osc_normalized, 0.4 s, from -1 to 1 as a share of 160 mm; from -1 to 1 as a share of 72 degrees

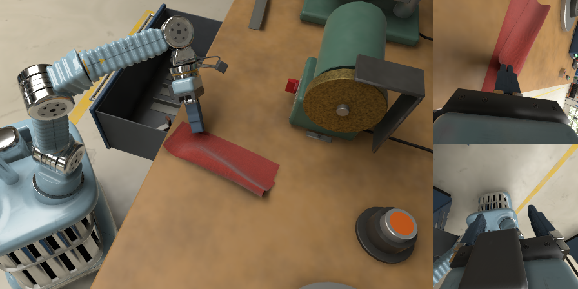R 425 -202 941, 0 0 -100, 0 -100 0, 94. L 308 565 916, 68 -8 -73, 59 -53 61, 2. Camera 733 368 1574, -46 28 -84, 45 89 4

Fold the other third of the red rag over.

[0.000, 0.000, 0.000, 0.000, 0.000, 0.000, -1.00, 0.003, -0.010, -0.009, 0.000, 0.000, 0.000, 1.00]
